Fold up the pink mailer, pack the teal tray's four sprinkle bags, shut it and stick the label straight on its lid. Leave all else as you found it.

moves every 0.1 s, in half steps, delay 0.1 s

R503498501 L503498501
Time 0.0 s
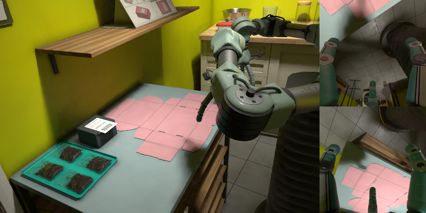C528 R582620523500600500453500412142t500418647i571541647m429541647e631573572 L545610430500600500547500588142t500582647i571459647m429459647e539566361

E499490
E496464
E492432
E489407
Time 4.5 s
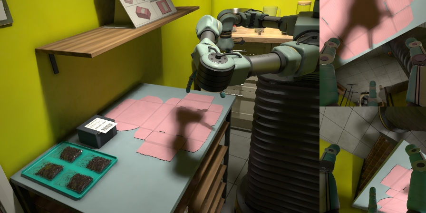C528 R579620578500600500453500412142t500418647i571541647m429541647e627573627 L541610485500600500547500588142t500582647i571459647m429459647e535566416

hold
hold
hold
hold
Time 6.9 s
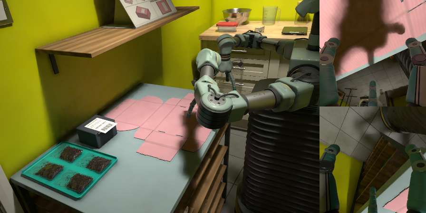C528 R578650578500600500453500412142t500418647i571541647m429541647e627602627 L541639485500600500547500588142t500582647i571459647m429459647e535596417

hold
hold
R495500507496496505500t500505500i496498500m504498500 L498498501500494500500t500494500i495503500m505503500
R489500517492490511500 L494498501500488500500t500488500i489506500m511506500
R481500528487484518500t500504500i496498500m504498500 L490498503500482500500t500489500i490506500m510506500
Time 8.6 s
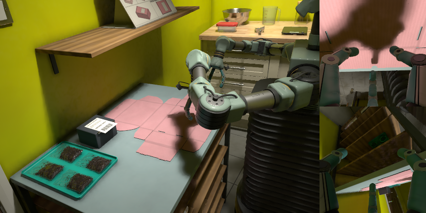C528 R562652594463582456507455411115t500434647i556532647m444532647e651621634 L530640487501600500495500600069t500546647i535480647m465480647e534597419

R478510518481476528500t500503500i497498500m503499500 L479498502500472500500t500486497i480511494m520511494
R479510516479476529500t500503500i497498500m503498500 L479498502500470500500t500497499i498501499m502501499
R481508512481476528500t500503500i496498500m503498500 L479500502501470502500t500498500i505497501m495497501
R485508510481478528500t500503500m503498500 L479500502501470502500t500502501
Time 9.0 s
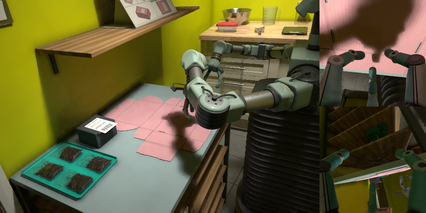C528 R558653597458570442526448418108t500437647i553530647m447531647e652625633 L526640487501600500479501598043t500536645i523486644m477486644e533598419

R486508507481478528500t500503500i496498500m504498500 L481500503500472500500
R488510507481476528500t500503500i496498500 L481500503500472500500
R490510507479476529500t500503500i496498500m504498500 L481500503500472500500
R491510505477482530500t500503500i496498500m504498500 L481500503500470500500
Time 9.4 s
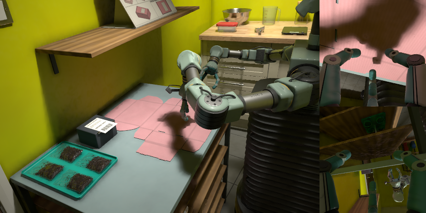C528 R555655598457555428546445430099t500441647i549528647m450528647e650631630 L522640488501600500462500592059t500538646i532481646m468481646e533599420

R493510504474490527500t500503500i496498500m504498500 L480498501500470500500
R494512497471496527500t500504500i496498500m504498500 L479498502500470500500
R494514494468498526500i496498500m504498500 L479498502499472503500
R493516488467500527500t500503500i496498500m504498500 L479500502499472503500
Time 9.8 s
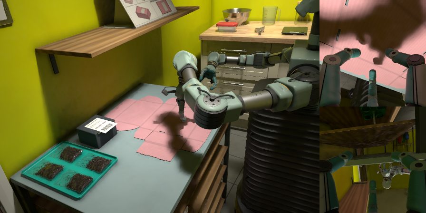C528 R553657599455535418561445443090t500445647i544526647m455526647e647637627 L519641489501600500445501584059t500538646i532481646m468481646e533599422

R491516487467500527500t500503500i496498500m504498500 L479500502500472500500
R488516481467500527500t500504500i496497500m504497500 L479500502500470500500e494514514
R487516480468500526500t500504500i496497500m504497500 L479500502500470500500
R486516478468500526500t500505500i496497500m504497500 L480500504500470500500
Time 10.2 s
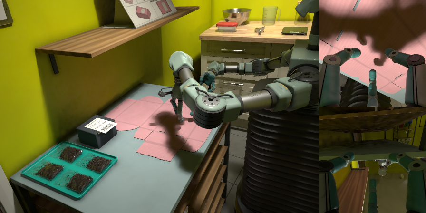C528 R551659596452506413572446457079t500450647i539523647m460523647e643649619 L514641489501600500429501571059t500538646i532481646m468481646e532601424

R486516478467500527500t500505500i495498500m505498500 L479500502500470500500
R484518474467500527500t500505500i495498500m505498500 L480510501500472500500
R485522472468500526500t500505500i495497500m505497500 L482518500500472500500
R489516474473500521500t500505500i495497500m505497500 L485522501501476502500e499510507
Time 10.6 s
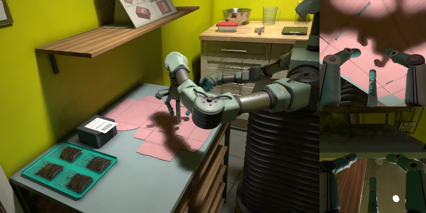C528 R548662593453480414581451467067t500456647i534520647m465520647e634656610 L510642490501600500417501556059t500538646i532481646m468481646e531603426

R491510480479500516500t500505500i495497500m505497500e441502457 L489520501501482502500
Rt500506500i495497500m505497500 L494512501501490502500
R501498493496500505500t500506500i495497500m505497500 L498504501500496500500
Rt500506500i495497500m505497500 L502498499
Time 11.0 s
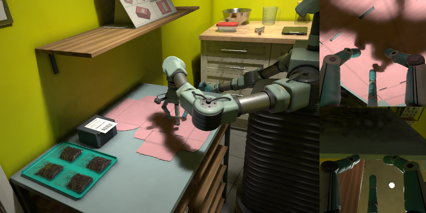C528 R546664590455466417585454473055t500462647i529517647m470517647e628657605 L507646490501600500412500548059t500538646i532481646m468481646e531603426

Rt500506500i495497500m505497500
Rt500506500i495497500m505497500
Rt500506500i495497500m505497500
Rt500506500i495497500m505497500
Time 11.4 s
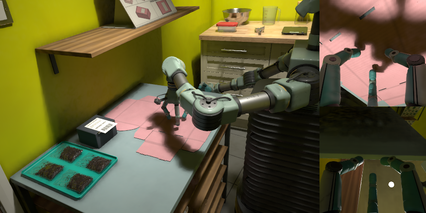C528 R546665590456466417585455473041t500469647i523513647m476514647e628656605 L507646490501600500412501547059t500538646i532481646m468481646e531603426

R504494498t500506500i495497500m505497500
R505492497t500506500i495497500m505497500 L503494501
R507492496t500506500i495497500m505497500
Rt500506500i495497500m505497500
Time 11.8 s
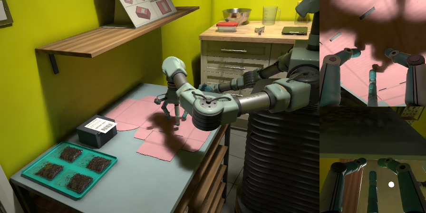C528 R546664590456466417585455473026t500477647i517510647m482510647e628656605 L507646490501600500412501547059t500538646i532481646m468481646e531603426

Rt500506499i495497499m505497499
Rt500506499i494497499m506497499
Rt500505500m505497500
Rt500504500i497498500
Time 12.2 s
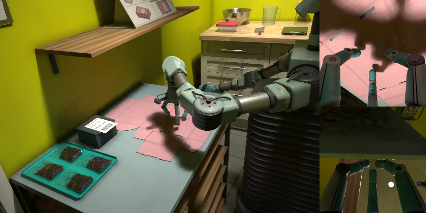C528 R546664589456466417585455473012t500485646i511506647m488507647e629657606 L508646490501600500412501547059t500538646i532481646m468481646e531603426

Rt500504500
Rt500506497i492495496m508495495 Lt500494500
Rt500501500i498499499m503498499 Lt500488503
Rt500500501i501501501m499500501 Lt500479497
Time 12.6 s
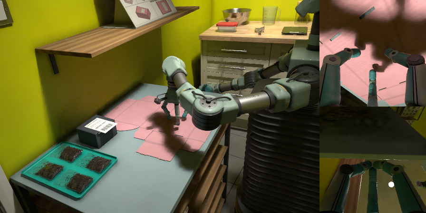C528 R546664589456466417585455473000t500491645i506503646m493504646e629657606 L508646490501600500412501547057t500534647i532481646m468481646e531603426

Rm499501501 Lt500472489
Lt500471485
Lt500476487
Lt500481488
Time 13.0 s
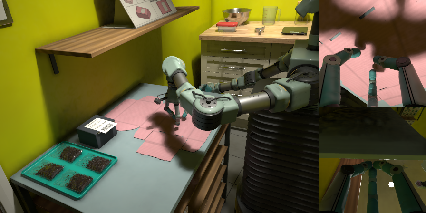C528 R546664589456466417585455473003t500490647i508505647m492504647e629657606 L508646490501600500412501547037t500505638i532481646m468481646e531603426

Lt500482488
Lt500487491
Lt500493493
Lt500498494
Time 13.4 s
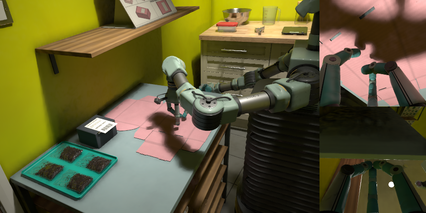C528 R546664589456466417585455473003t500490647i508505647m492504647e629657606 L508646490501600500412501547047t500481623i532481646m468481646e531603426

hold
Lt500500496
Lt500500496
hold
L498506501
L492516502
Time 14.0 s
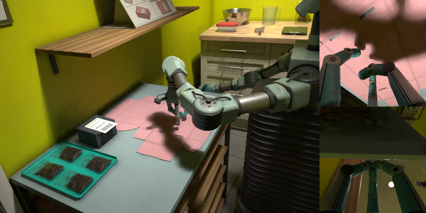C528 R546664589456466417585455473003t500490647i508505647m492504647e629657606 L508646490501600500412501547048t500479614i532481646m468481646e531603426

L490522503498498501500
L494522501
L498516501t500500501
L500510500
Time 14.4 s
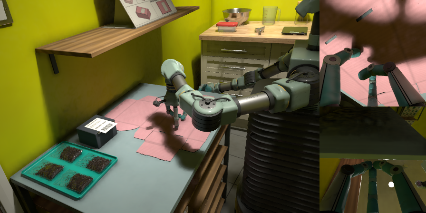C528 R546664589456466417585455473003t500490647i508505647m492504647e629657606 L506649491501600499412501547048t500479614i532481646m468481646e531605427

Lt500500502
Lt500500502
Lt500500502
Lt500500502i499501500
Lt500500503m499501501
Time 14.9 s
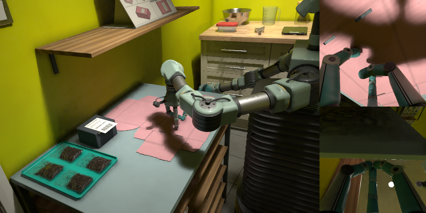C528 R547664589456466417585455473003t500490647i508505647m492504647e629657605 L506650491501600499412501547049t500479617i533481646m468480646e531605427

L502508499t500500501
R501500497498500496500 L506508503
R503506496496500493500 L512508510
R502512495493500486500 L523508517
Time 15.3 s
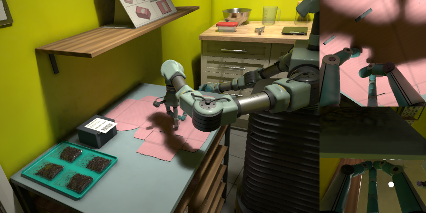C528 R546664589455466417585454473003t500490647i508505647m492504647e629657605 L506650491501600499412501547048t500479618i534481646m469481646e531605427

R503514492490500481500 L534508525
R503510489488498477500 L539508531t500500499
R505504488488494477500 L540506533m494497501
R506498490486490478500 L540506533m494497502
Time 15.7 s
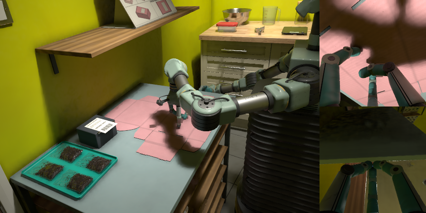C528 R546667588452466419579442477003t500490647i508505647m492504647e633660605 L511650495500600499412501547046t500478618i535483646m472484645e530606430

R505496493486490478500 L540506533
R505496493486490478500 L539506531t500500498
R506496494487490480500 L541506530t500500497
R506496494487488480500 L541506530
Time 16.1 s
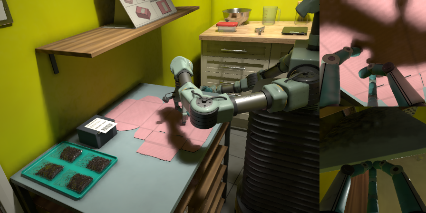C528 R547667587452466419572432486003t500490647i508505647m492504647e633660605 L516650500500600499412500547046t500479617i535483646m471483645e530606434

R508496494487488480500 L542506532
R505496493486488478500 L542506532
R505496493486490478500 L542506532
R505494493486490478500 L541506530e497504529
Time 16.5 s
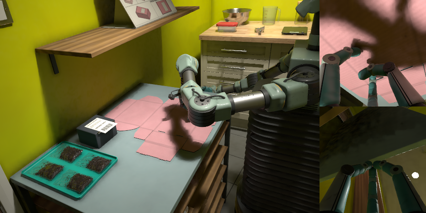C528 R548667586454465419563422497003t500490647i508505647m492504647e634660605 L523650506500600499412500547046t500479614i534483646m471483645e529607438

R505494493487490480500 L540506529
R505494493487488480500 L540508529
R503494494487488480500 L538508530t500500502
R503494494486488478500 L539508531
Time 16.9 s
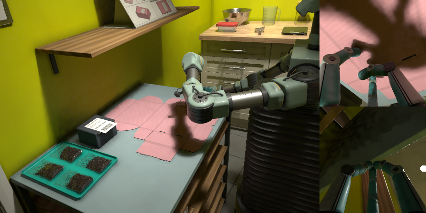C528 R548666585455464418550414510003t500490647i508505647m492504647e634660605 L530650512500600499412500547046t500478614i534483646m471483645e528607445

R503492494486490478500 L541508530t500500503
R503492492486490478500 L542508532
R502494490489490479500 L542508532t500500503
R499494489487488480500 L542506532i499499501m494497502
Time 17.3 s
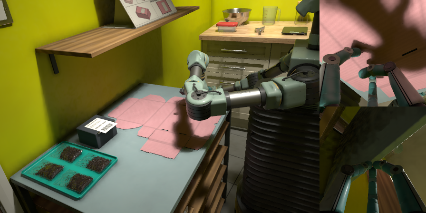C528 R548666584455463419538410519003t500490647i508505647m492504647e635660606 L535650517500600499412501547045t500478617i533483646m472483645e528608450

R500494491487488480500 L541506530
R497492490487490480500 L541506530e501498536
R497490490489490479500 L540506529
R495486487492492484500 L540504529
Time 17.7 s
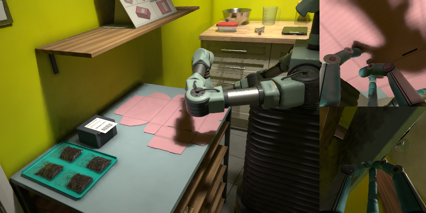C528 R548665582456463418523407530003t500490647i508505647m492504647e635661606 L543650523500600499412501547044t500478620i532483646m472484645e528607458

R494480485 L537504528
R495484487 L538506530t500500498
R498490492 L538506530
L535506527t500501500
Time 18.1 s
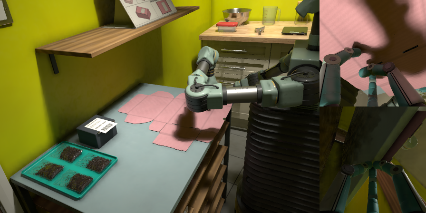C528 R547663580456463418517407533003t500490647i508505647m492504647e635661606 L548650528500600499412501547045t500478619i533483646m471483646e529607463

L529506521i497498500
L520506512t500501500
L512506505t500499497m495498502
hold
